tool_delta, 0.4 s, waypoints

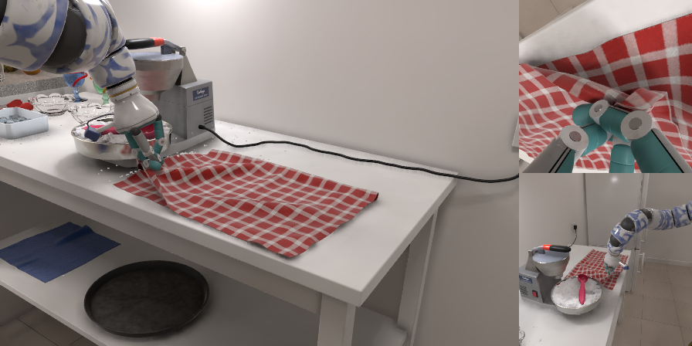R -194 348 924, 38 92 1, -1 0 100, 25, tips 0 16 137, -2 -21 135, 23 5 131. Camera 406, 1 36 93, 100 -3 0

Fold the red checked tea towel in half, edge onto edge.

R448517481500526494523t500512488i472504478m505479486
